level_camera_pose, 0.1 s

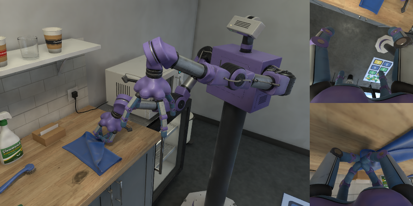R -264 834 1176, -48 88 5, -69 -34 -64, 10, tips 0 -18 168, 11 0 165, 0 11 165, -12 -1 165. L 3 497 850, -5 100 4, -49 -6 87, 195, tips 0 110 179, 110 0 179, 0 -110 179, -110 0 179. Camera 1772, 2 45 89, 100 -5 0
R434708544452588505431466436010t500500500i500500500m500500500r500500500 L501624463495600504451494587195t500500500i500500500m500500500r500500500

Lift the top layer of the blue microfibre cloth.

R435709544452588505431466436000t500505499i493501498m500493499r506500499
